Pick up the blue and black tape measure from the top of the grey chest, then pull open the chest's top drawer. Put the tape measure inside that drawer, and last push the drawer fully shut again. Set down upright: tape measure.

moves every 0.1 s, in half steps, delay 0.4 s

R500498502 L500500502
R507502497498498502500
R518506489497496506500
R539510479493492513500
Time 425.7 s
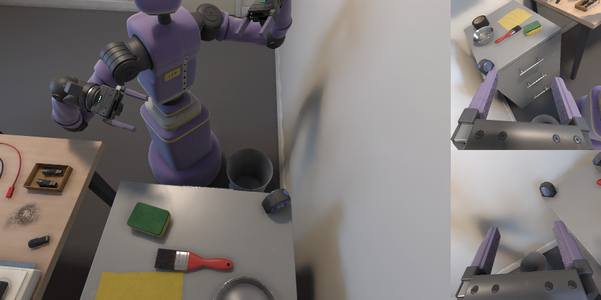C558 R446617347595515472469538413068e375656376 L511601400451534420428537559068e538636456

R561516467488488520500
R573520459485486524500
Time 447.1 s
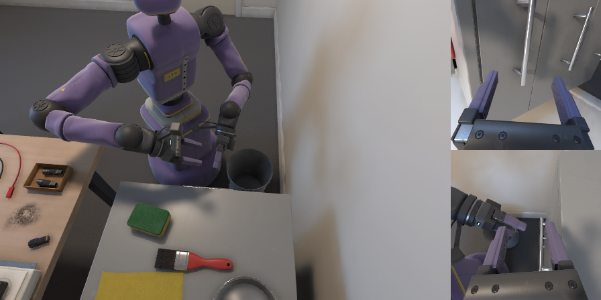C558 R478651339586551505506500400046e384625354 L488684348476557421506582557068e511672438

L499498504
L499496504
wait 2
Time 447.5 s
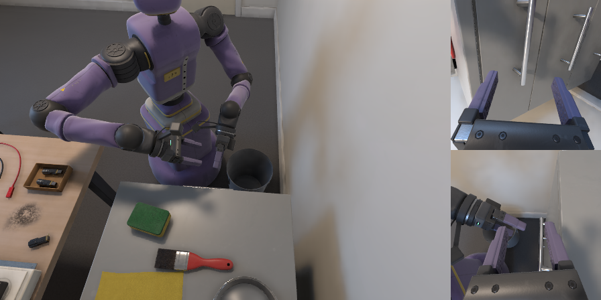C558 R478651339586551505506500400046e384625354 L488684348476557421506582557068e511672438

hold
hold
hold
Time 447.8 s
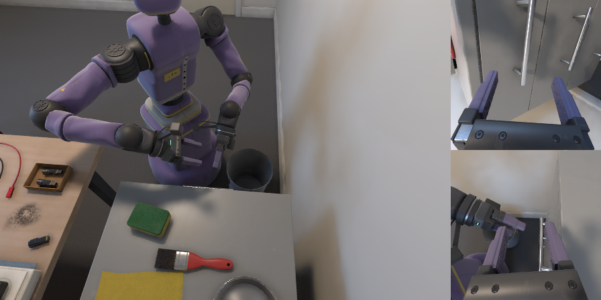C558 R478651339586551505506500400046e384625354 L488683348476557421506582557068e511672438

hold
hold
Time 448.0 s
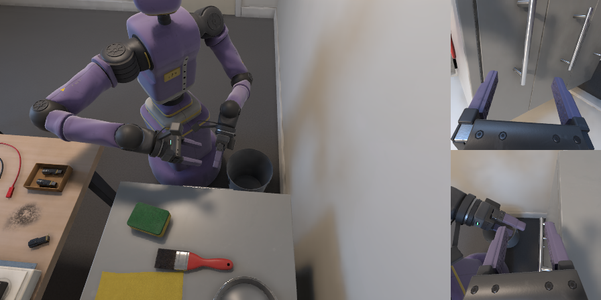C558 R478651339586551505506500400046e384625354 L488683348476557421506582557068e511672438

hold
hold
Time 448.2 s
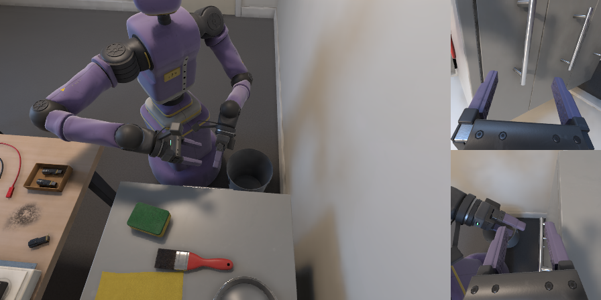C558 R478651339586551505506500400046e384625354 L488683348476557421506582557068e511672438

hold
hold
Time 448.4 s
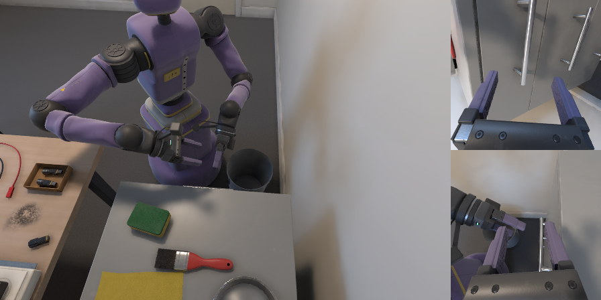C558 R478651339586551505506500400046e384625354 L488683348476557421506582557068e511672438

hold
hold
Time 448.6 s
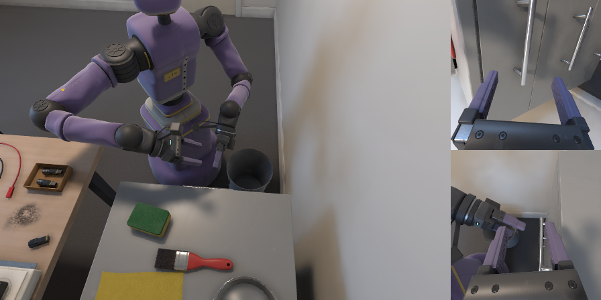C558 R478651339586551505506500400046e384625354 L488683348476557421506582557068e511672438

done
